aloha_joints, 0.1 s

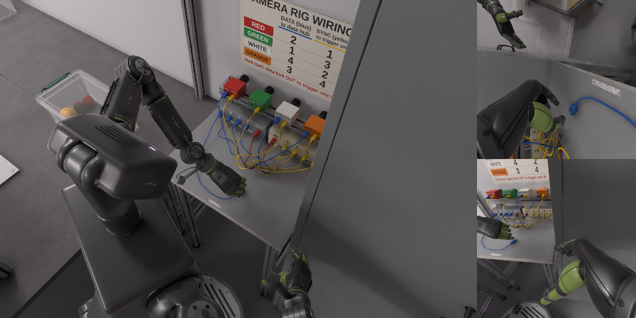R joints 59 82 -96 138 -143 21 -100, 312 -145 135, -14 61 -78, 98 22 0, 96, tips 15 -12 123, 21 106 124, 4 106 125, -13 107 122, -28 104 102. L joints 91 60 -142 125 -29 -21 50, 381 174 51, 61 0 -79, -1 100 0, 13, tips 15 -27 124, 15 -66 125, 7 -44 74, -10 -40 66, -21 -39 59. Torso joints 467. Base. Camera 61 -356 1085, 30 50 -81, 85 -53 -1
[1.596, 1.044, -2.484, 2.185, -0.499, -0.370, 0.864, 0.13, 0.015, -0.027, 0.124, 0.015, -0.066, 0.125, 0.007, -0.044, 0.074, -0.010, -0.040, 0.066, -0.021, -0.039, 0.059, 1.037, 1.424, -1.671, 2.407, -2.495, 0.361, -1.743, 1.00, 0.015, -0.012, 0.123, 0.021, 0.106, 0.124, 0.004, 0.106, 0.125, -0.013, 0.107, 0.122, -0.028, 0.104, 0.102, 0.467, 0.000, 0.000, 0.000]

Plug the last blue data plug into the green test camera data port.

[1.562, 1.045, -2.462, 2.180, -0.494, -0.389, 0.854, 0.13, 0.015, -0.028, 0.124, 0.014, -0.066, 0.125, 0.007, -0.044, 0.074, -0.010, -0.040, 0.066, -0.021, -0.039, 0.059, 1.032, 1.422, -1.671, 2.403, -2.505, 0.358, -1.738, 1.00, 0.015, -0.012, 0.123, 0.021, 0.106, 0.124, 0.004, 0.106, 0.125, -0.013, 0.107, 0.122, -0.028, 0.104, 0.102, 0.469, 0.000, 0.000, 0.000]
